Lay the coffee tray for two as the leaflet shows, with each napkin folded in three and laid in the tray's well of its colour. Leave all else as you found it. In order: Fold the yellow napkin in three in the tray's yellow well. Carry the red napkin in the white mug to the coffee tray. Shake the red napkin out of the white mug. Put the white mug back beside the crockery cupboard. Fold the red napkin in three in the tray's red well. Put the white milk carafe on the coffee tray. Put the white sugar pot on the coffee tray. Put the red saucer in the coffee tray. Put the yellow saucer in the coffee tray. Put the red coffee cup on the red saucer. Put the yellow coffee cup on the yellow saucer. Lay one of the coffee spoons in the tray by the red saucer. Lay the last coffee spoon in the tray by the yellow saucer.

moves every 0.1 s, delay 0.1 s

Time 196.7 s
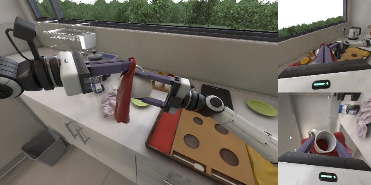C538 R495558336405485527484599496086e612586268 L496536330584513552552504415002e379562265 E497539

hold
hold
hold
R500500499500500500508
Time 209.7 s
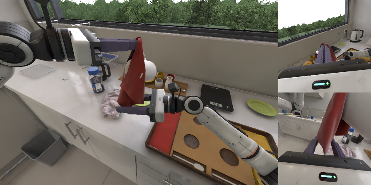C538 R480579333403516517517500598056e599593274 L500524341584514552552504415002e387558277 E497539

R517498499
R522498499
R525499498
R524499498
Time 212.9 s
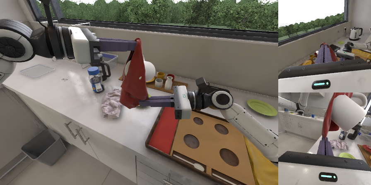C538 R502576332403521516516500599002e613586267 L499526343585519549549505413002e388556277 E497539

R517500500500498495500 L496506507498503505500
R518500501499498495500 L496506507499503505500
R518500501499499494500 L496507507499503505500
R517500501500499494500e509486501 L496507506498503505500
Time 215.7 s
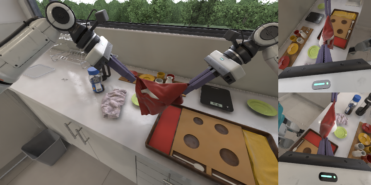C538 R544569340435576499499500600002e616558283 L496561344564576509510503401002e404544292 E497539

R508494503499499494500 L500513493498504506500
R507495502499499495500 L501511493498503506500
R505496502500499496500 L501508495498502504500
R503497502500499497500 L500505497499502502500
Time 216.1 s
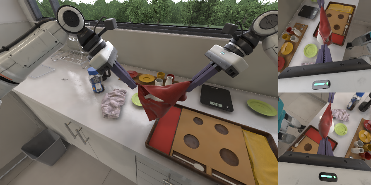C538 R547567341442581498498501600002e614554287 L496566341558582503504501400002e407544293 E497539

L499503498
hold
hold
L500499500
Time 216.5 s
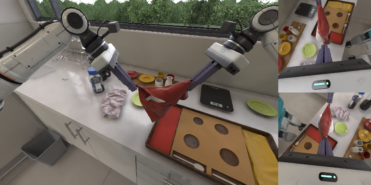C538 R547566342443582497497501600002e613553287 L496567340557582502503500400002e407544293 E497539

hold
hold
hold
hold
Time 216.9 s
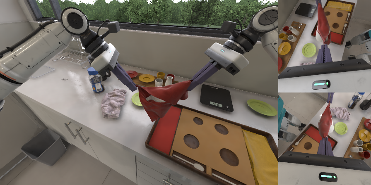C538 R547566342443582497497501600002e613553287 L496567340557582502503500400002e407544293 E497539

hold
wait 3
B500500499
B500500492
B500500479
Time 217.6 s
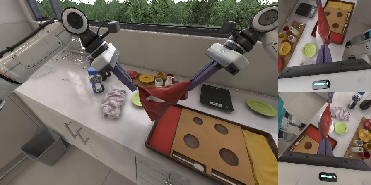C538 R548566341443582498498501600002e614553286 L497567340557582501502500400002e408544294 E497539

R502499499 B500500463
L502499499 B500500450
B500500440
R501500500 B500500433
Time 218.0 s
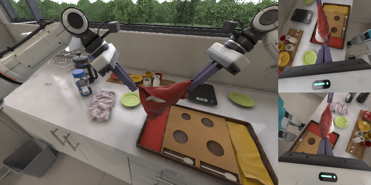C539 R553564336443582501503501600002e616552277 L503565338557582498497500400002e411542296 E497539

B500500430
R501499499 L500500500 B500500430
R501499499 B500500434
B500500441
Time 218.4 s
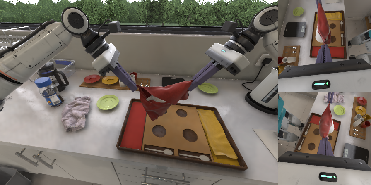C539 R553565334443582501503501600002e616552275 L502566336557582498497500400002e411543294 E497539

L499499500 B500500452
R499499500 B500500465
L498499500 B500500480
hold
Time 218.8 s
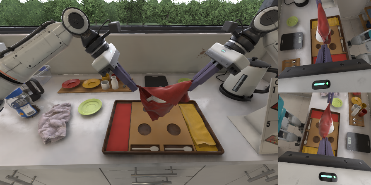C539 R551568336443582499499501600002e615555280 L500569336557582501501500400002e409545291 E497539

R498500501 L497499500500500500500
hold
R500499500
hold
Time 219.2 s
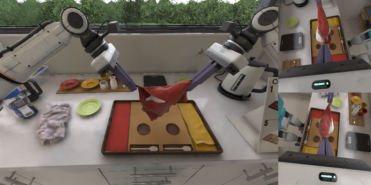C539 R549568337443582498498501600002e614555282 L498569336557582501502500400002e409545289 E497539

hold
hold
R500500500
hold
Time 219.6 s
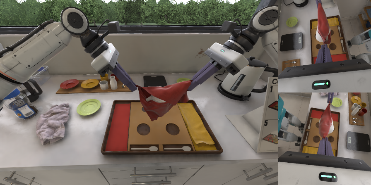C539 R549568337443582498498501600002e614555282 L498569336557582501502500400002e409545289 E497539

hold
hold
hold
hold
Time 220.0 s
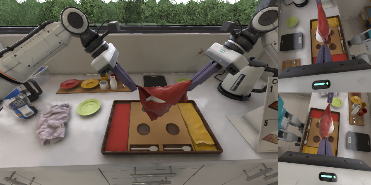C539 R549568337443582498498501600002e614555282 L498569336557582501502500400002e409545289 E497539

hold
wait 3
R499499497500501500500 L499499500
R498500494500502500500 L498500501500501500500
R496500489500504500500 L497500502500502500500
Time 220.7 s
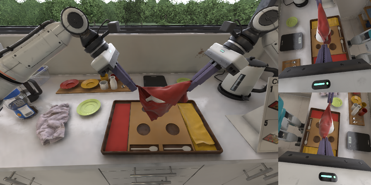C539 R548568335443582499499501600002e615555281 L497569336557582501502500400002e409545289 E497539

R493501484500505500500 L496500503500503500500
R492501482500505500500 L495500504500503500500
R492500481500506501500 L495501505501503500500
R492500481500506501500 L496501505501503500500
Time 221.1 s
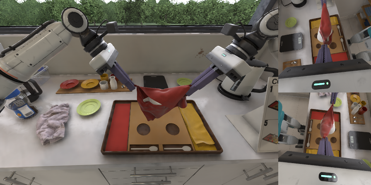C539 R545569328444582504508500600002e619557276 L496569338556583499497500400002e409545290 E497539

R491501480500506501500 L496501504500503500500
R491501481499506501500 L496502503500503500500
R491500481499506501500 L497502503500503500500
R490501482500506500500 L498502503500503500500
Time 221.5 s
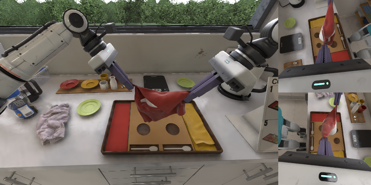C539 R541569320443582509517501599002e623558271 L494570339556583496492500400002e411545290 E497539

R490503483500506500500 L499501503500503500500
R488503483500506501500 L499502503500503500500
R488503483500505501500 L499503503501503500500
R487503484500505500500 L499503502501503500500
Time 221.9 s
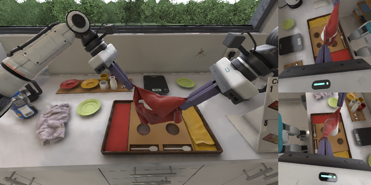C539 R536571313445582515526500597002e625558268 L494571341556583493488500401002e412546291 E497539

R487503484499505500500 L500503502500503500500
R487503484499506500500 L500503503500503500500
R488503484500506500500 L501503503500502500500
R490504486500505501500 L502504503500502500500
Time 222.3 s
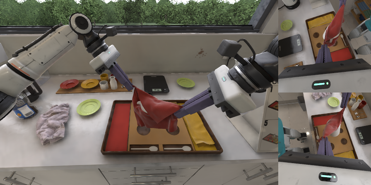C539 R530572306447582519535501594002e625557269 L494573342556583491483500401002e415546292 E497539

R493505490500503501500 L503506503500502500500
R499508497500502500500 L505508505
R504510502 L506510506
R507511504 L506511507
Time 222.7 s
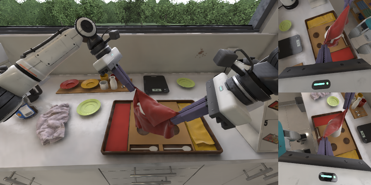C539 R529576304447582521538501593002e626558267 L496577343555583489481500402002e418547293 E497539

R508511506 L507511507
R508511507 L507510506
R509511506 L507510506
R508510506 L507510507
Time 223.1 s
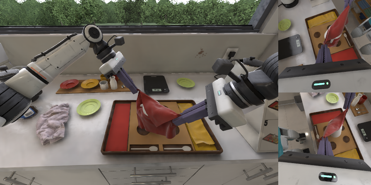C539 R532581307447582521538501593002e628559262 L499582346555583489481500402002e421548294 E497539

R508510506 L507511507
R508509506 L507510506
R508508505 L507509506
R506507505 L506507505
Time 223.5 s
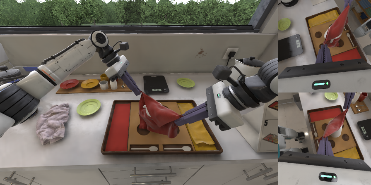C539 R536585309447582521538501593002e630560258 L502586349555583489482500402002e426550295 E497539

R506506505 L506505505
R506505505 L506504505
R506504505 L506504504
R505504505 L505504504
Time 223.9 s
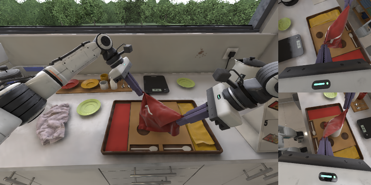C539 R538588312447582521538501593002e631560257 L505589351555583490482500402002e429550296 E497539

R505504505 L505504505
R506504505 L506504505
R506504504 L506505505
R505504504 L506505504
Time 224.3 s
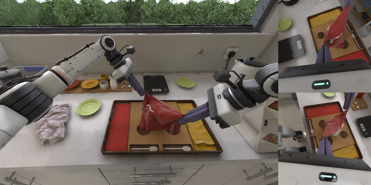C539 R541590314447582521538501593002e632559255 L508591353556582490482500402002e434550296 E497539

R504504504 L505504504
R503503504 L504502503
R502502503 L502501502
R501501501 L501501501
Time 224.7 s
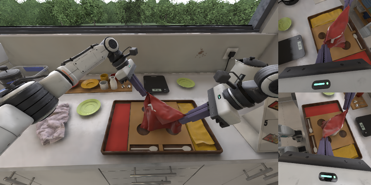C539 R542591316447582521538501593002e632560255 L510592354555583490482500402002e436549296 E497539

hold
hold
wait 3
R499501501 L500501499
R499503501 L501503498
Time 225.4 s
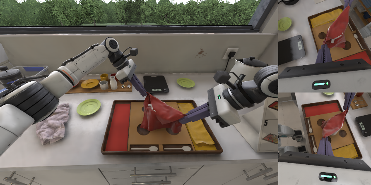C539 R542591316447582521538500593002e632560255 L510592354556583490482500402002e436549296 E497539

R498506502 L501506497
R497508503 L502508496
R496509503 L502509496
R497508503 L502508496
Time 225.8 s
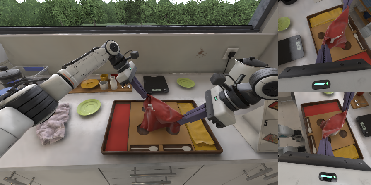C539 R540592316447582522539501592002e630559254 L510593353555583489481500402002e434550297 E497539

R498506503 L502506497
R498504502 L502504498
hold
R500501500 L500501500
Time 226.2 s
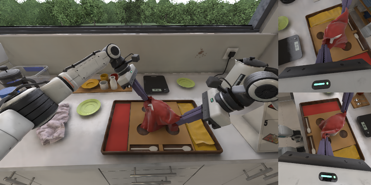C539 R540597318447582521538501593002e630563256 L511597352556583490482500402002e434554296 E497539

hold
hold
R500500500500500500524 L500500500500500500524
hold
L500501500
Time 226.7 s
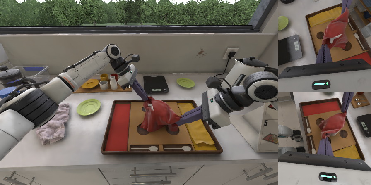C539 R540597318447582521538500593002e631563256 L511598352556583490482500402007e434554296 E497539

hold
hold
hold
hold
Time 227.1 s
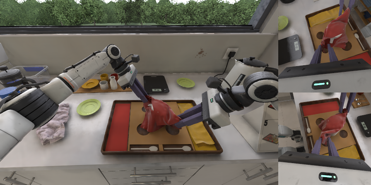C539 R540597318447582521538501593026e631563256 L511598352556583490482500402026e434554296 E497539

hold
hold
R502496498 L499496502
R504492495 L497492505
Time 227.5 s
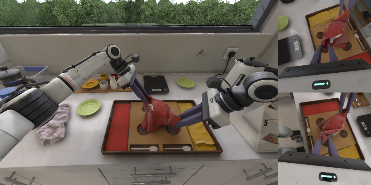C539 R540596317447582521538501593026e631562256 L511597352556583490482500402026e435553296 E497539

R508486492 L493487510
R510482490 L490484513
R509481494499497498500 L488485507500497501500e495487501
R505484500499493496504 L487490499500493501510
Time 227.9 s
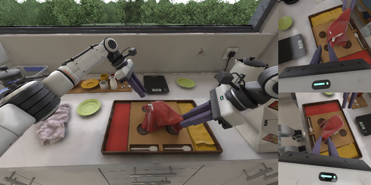C539 R544589314448583520536500593026e633558253 L507591356555583491483500401026e436548297 E497539

R499488507499490494500 L483497491500489501500
R494492512499487492500 L483501482500486502514
R493493515498486491500 L483503477500485502500
R493493516498486491504 L483503475499485501504
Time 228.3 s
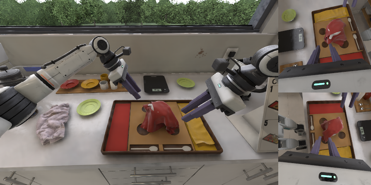C539 R543585318454588509519499598030e624561269 L500591350554584502504501400040e417553292 E497539

R493494516499486491500 L483504476499485501500
R493494515499486490500e476485532 L484504477499485501508
R493495513500486490500e479479527 L487504477499486501500
R492496512500486491500e479479523 L490504477499487501500
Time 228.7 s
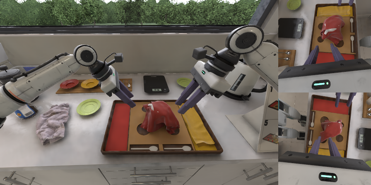C539 R539582325466594499496500600034e613555283 L493592340550585514527500404052e402556285 E497539

R490498510501486492500e481480519 L497504478499488500500
R489499509503486493500e484481515 L503505479499489500504
R488501507504485494500e486483512 L507506480500489500500
R488501506504485494500e485483511 L508504481500489500504e497498498
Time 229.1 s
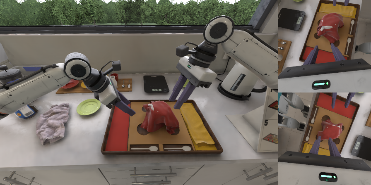C539 R534581328478597495474499597034e605547291 L494594331547585523544501410056e397557281 E497539

R487501506503486493500e484482511 L508505480499489500500
R487502506503485493500e483482510 L509505480499489500500
R487502506503485494500e483483509 L509506480500489500500
R487502506503485494500e483484508 L508505481500490500504
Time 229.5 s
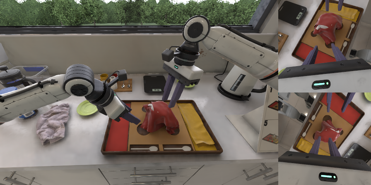C539 R528580330489599495453499588034e596537294 L496594322542585531558501418060e396554282 E497539

R488502505503486494500e481487508 L508505481499490500500
R489502506503487494500e483488506 L507505482499490500500
R492501505503490496500e487489504 L506503487500493500500
R494500503502494498500e493491502 L504501492500496500500
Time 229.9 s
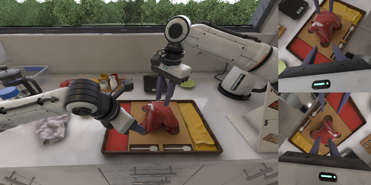C539 R524583333498600498436500577034e590533298 L500598315538585536569500428064e401558284 E497539

R497501501501497499500e497495501 L502501496
hold
L500501500500500500500
hold
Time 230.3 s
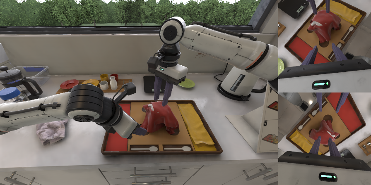C539 R523582333499600499435500576034e588530297 L500597314537585536570500428064e401556285 E497539

hold
L501501501
R500501500 L503503502500500500504
R499502500 L506506504500499500500
R499504501 L509507506
